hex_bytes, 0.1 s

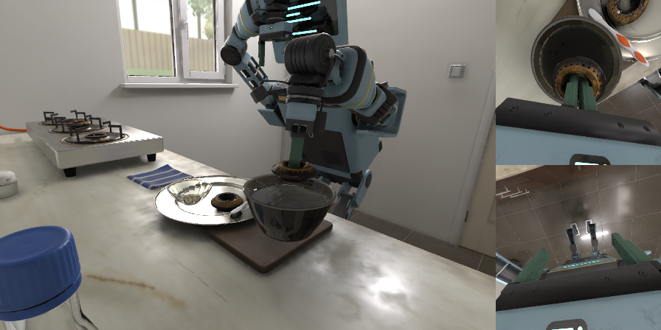R 91 -64 1022, 0 100 0, -69 0 73, 110. L 91 161 500, -9 99 -13, 20 15 97, 5. Camera 299, 0 29 96, 100 -2 0

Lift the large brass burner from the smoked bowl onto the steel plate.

800800800800800800000800800800800800800E40
